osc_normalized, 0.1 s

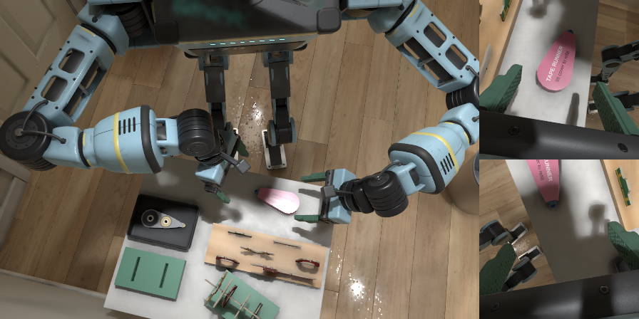R 390 -50 888, 14 30 -94, 91 -42 0, 110. L 447 109 855, -18 -68 -71, -97 26 0, 85. Base. Camera 681 -19 1819, -33 -2 -94, 6 100 -4

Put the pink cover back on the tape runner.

[-0.015, -0.046, 0.051, 0.000, 0.000, 0.000, -1.00, -0.024, 0.060, 0.060, 0.000, 0.000, 0.000, -1.00, 0.000, 0.000, 0.000]
